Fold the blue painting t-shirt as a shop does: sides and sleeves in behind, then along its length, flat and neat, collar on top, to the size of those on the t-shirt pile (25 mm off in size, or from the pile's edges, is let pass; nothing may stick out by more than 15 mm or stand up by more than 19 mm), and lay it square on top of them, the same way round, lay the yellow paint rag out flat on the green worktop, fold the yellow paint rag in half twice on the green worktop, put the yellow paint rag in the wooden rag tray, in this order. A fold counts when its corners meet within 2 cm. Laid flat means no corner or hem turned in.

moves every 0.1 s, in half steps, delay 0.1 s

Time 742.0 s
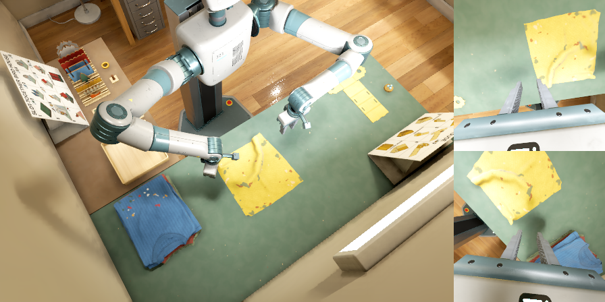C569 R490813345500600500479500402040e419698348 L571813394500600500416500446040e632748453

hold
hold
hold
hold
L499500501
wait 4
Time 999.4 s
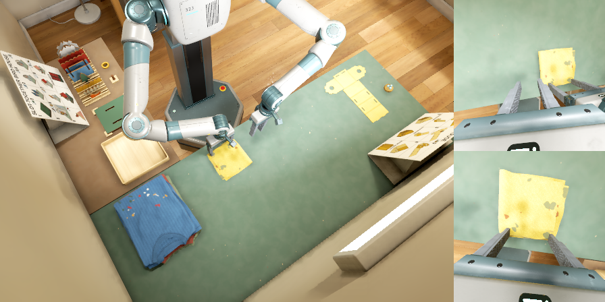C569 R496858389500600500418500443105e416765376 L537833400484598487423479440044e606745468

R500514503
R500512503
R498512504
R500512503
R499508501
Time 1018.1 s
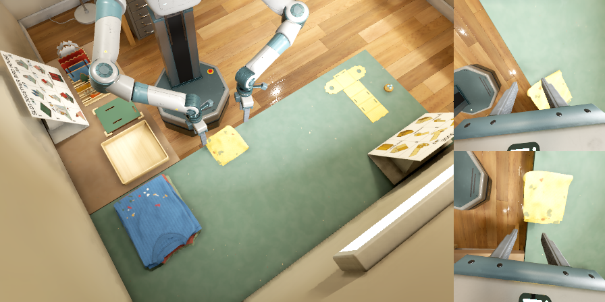C569 R472838394507599488551486415065e389741416 L524837425503599487522486403064e574751500

L503496500
R501498501
hold
L500500500
hold
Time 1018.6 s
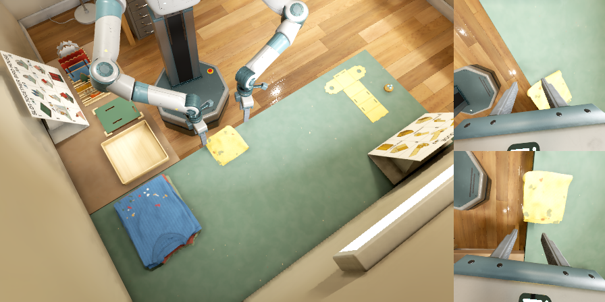C569 R472838394507599488551486415065e389741417 L525837425503599486522486403064e574751500

hold
hold
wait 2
Re503508500 L500496503e497506497
R500496503e503510500 Le500510497
Re501514499 Le500512497
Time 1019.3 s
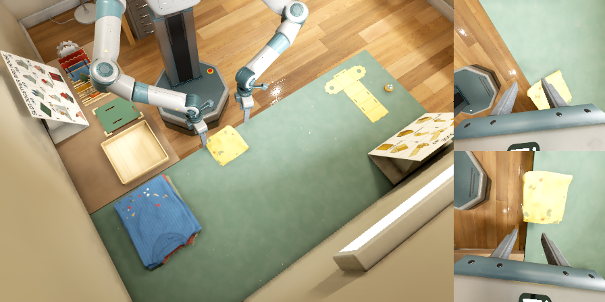C569 R472838394507599488551486415065e389742417 L525837425503599486522486403064e574752500

Re501516499 L499496501e500514497
Re500518500 Le502516496
Re499520499 Le502520496
Re499522499 Le503522497
Re499522499 Le503524497
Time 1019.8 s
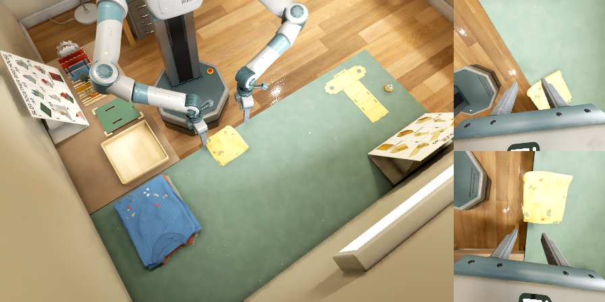C569 R473838394507599488551486415065e388745416 L524837425503599486522486403064e575755500

R499496501e499524499 Le501524499
Re500524500 Le500522497
Re500524500 Le500522497
Re500524500 Le500524497
Re500524500 Le500524497
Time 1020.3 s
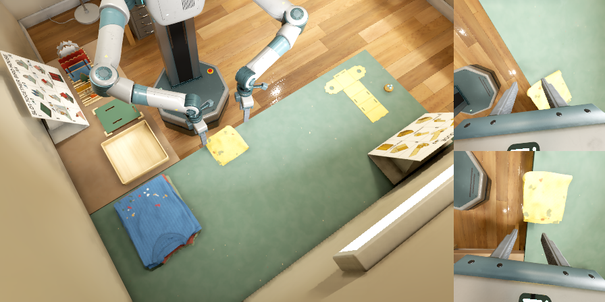C569 R472838394507599488551486415065e386749416 L525837425503599486522486403064e576760500

Re501524501 Le500522497
Re501526501 Le500524497
Re501528501 Le500526497
Re501530501 Le499528499
Re501526501 Le497526497
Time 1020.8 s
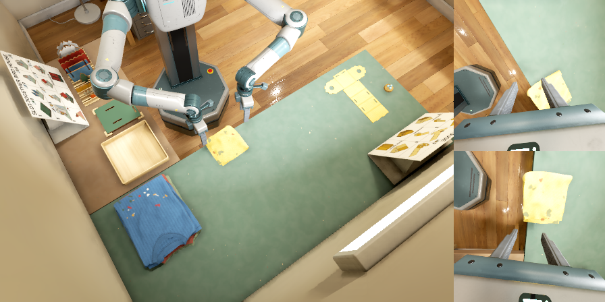C569 R472838394507599488551486415065e385754416 L525837425503599486522486403064e576764500

Re501524501 Le497524497
R500500503e503522503 L500500503e497522497
Re503522503 Le497520497
R499500501
Re504516502 Le497514497
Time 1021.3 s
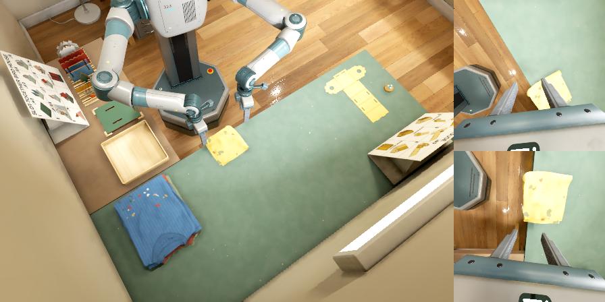C569 R472838394507599488551486415065e385758417 L525837425503599486522486403064e576768500

L499498501
hold
hold
hold
R498502504499500499500 L497502503497500500504
R498504510494498497504 L493504504496500498500
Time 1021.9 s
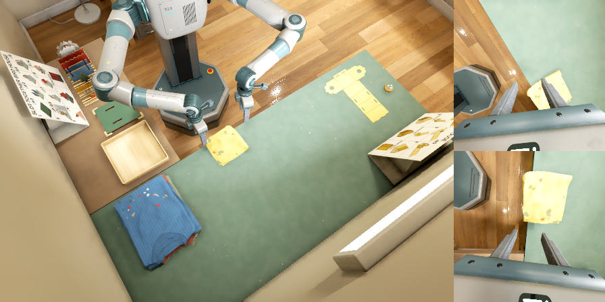C569 R472838394507599488551486415065e384759417 L525837425503599486522486403064e576769500

R497508514489496494500 L486506505489498497500
R495512521485494490500 L477510505485498495500
R493516525478490485500 L469514507479498495500
R495520532475488482500 L463520510475498493500
R495520535471488481500 L460522510472496493504
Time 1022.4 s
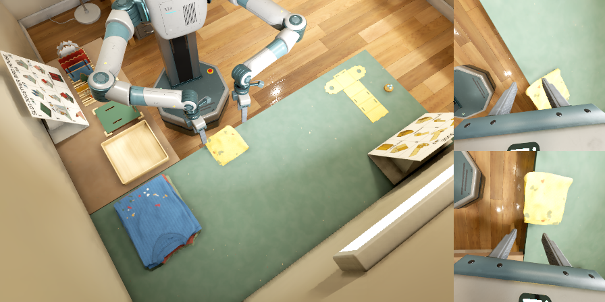C569 R472841398516596476554471421069e377760417 L520840426506596475523474406068e577771501

R496520534472488479500 L459522511471496492500
R499520531472488479500 L459520508469496493500
R502520528472490479500 L460522507469498493500
R503522527473490476500 L462520506471498492500
R503522524473490476500 L463520504471496492500
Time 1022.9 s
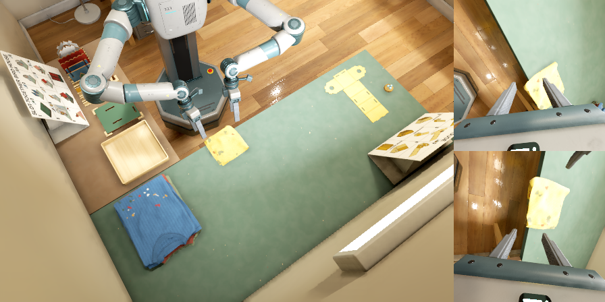C569 R471845403531586460554450432070e368768418 L512844427512589456523454414072e576777500

R505522523474490478500 L465518503471496492503
R505520523475492479500 L466518502471496492500
R506514521479492481500 L470516503475498493495
R506510519482494484500 L476514503479498495500
R504506513486496488500 L483508502485498495500
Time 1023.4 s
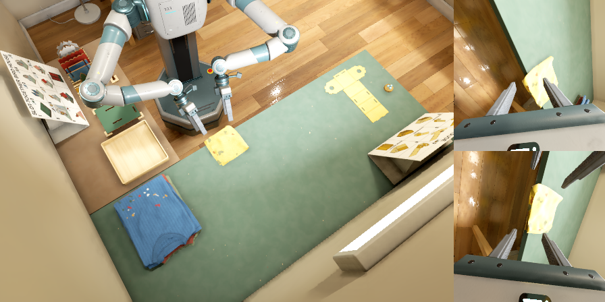C569 R472850408546572448548431446069e363780419 L505848427518577439522436426070e571785496

R504504510490498493500 L490506501
R501502507496498496500 L496502501496500498500
R501500504 L499500501497500500500
hold
hold
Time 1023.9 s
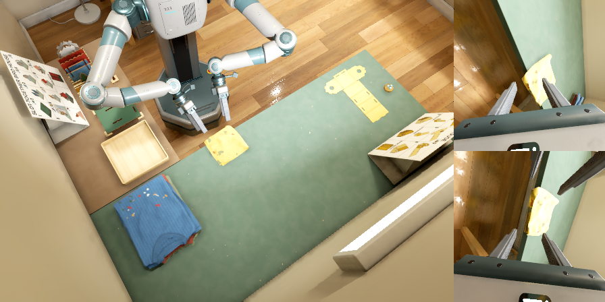C569 R473851409551567446546426451069e361783420 L503849427520573435521432430070e570788495

hold
R501498501500500500505 L500500500500500500505
R503500497500500500507 L502502496500500500510
R507502493e509496497 L503504489
R510504490500500500508 L505508482500500500513
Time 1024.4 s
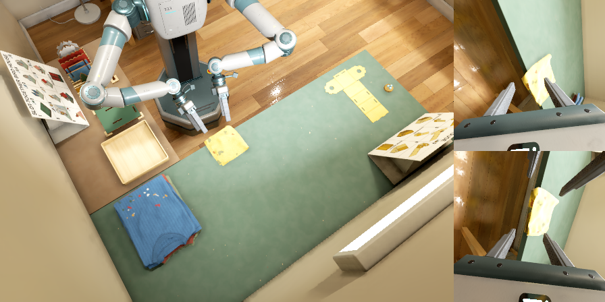C569 R473851409551567446546426451076e362783420 L503850427520573435521432430080e570788495

R516504485 L507512475
R520506481500500500507 L508514471500500500513
R523508478 L510516466
R523510478500500500504 L507518463500500500506
R522512480 L508520465e492504494
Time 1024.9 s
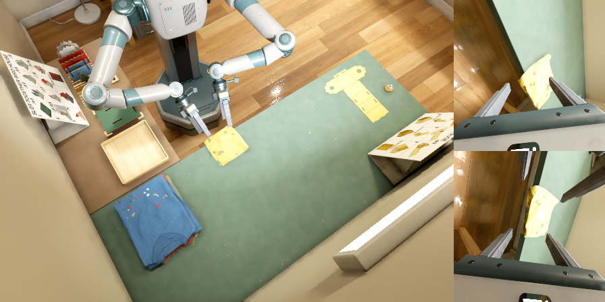C569 R477853405550567446546426451096e365783419 L505853420520573435521432430113e569790494

R522514480 L507520466
R520518481 L509524472
R520522481 L508528476
R520524481 L506528478
R520524481 L508524476
